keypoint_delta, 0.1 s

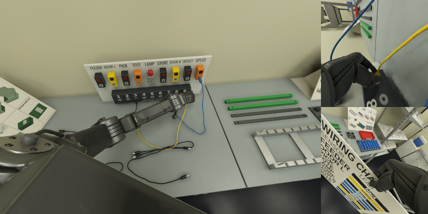R 758 260 -139, -16 98 -10, 80 19 56, 0, tips 12 34 104, 17 44 105, 3 43 104, -11 41 102, -23 41 92. L 141 624 508, -8 67 73, -99 0 -12, 1, tips 12 -29 103, 13 -48 106, 5 -38 53, -9 -36 47, -19 -35 43. Base. Head 23 54. Camera 1533, 0 81 58, 100 0 0

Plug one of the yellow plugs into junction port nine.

R500499500t499530482i499480489m501493497r501495497l500500500 L500500501505500500496500499t500501500i500499500r500500500l501500500 B500500500
